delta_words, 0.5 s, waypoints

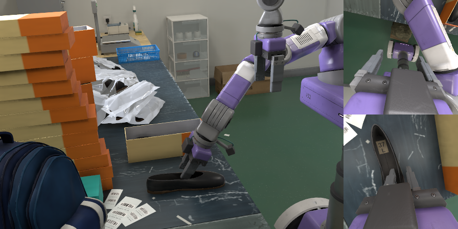R 9 575 933, -43 88 19, -8 -24 97, 31. L 244 298 920, 0 100 0, -17 0 98, 94. Camera 613, -2 38 92, 100 6 0

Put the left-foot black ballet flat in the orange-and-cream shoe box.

R left 2 down 7 away 2 tipaway 0 close 31
